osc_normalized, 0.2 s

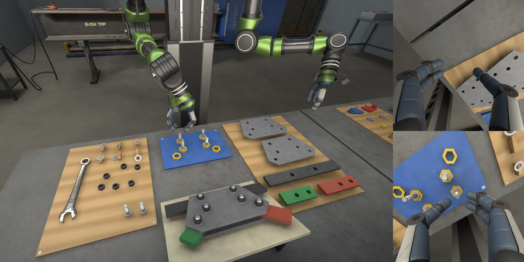R 323 -145 83, 2 -11 -99, -43 -90 9, 26, tips 0 -22 145, 12 22 147, -12 20 146. L 354 450 132, 0 0 -100, 82 -57 0, 55, tips 0 37 146, 12 -36 146, -12 -36 146. Base. Camera 890 -260 537, -74 24 -63, 28 96 4

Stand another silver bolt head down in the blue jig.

[0.235, -0.150, 0.049, 0.025, 0.013, -0.049, 0.59, 0.000, 0.000, 0.000, 0.000, 0.000, 0.000, 0.000, 0.000, 0.000, -0.002, 0.000, 0.001, 0.000, 0.000, 0.000, 0.13, 0.000, 0.000, 0.000, 0.000, 0.000, 0.000, 0.000, 0.000, 0.000, 0.000, 0.000, 0.000]
